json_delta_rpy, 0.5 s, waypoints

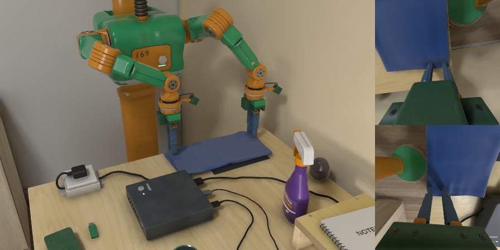R 300 -5 772, 0 0 -100, 100 -5 0, 20. L 309 290 761, 0 1 -100, -100 7 0, 22. Camera 1252 -361 1420, -80 35 -49, 41 91 -2

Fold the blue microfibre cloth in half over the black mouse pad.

{"right": {"position": {"x": -1.1, "y": 0.1, "z": -8.4}, "rotation": {"roll": 0.1, "pitch": 0.0, "yaw": 0.0}}, "left": {"position": {"x": 0.0, "y": 0.5, "z": -1.4}}}
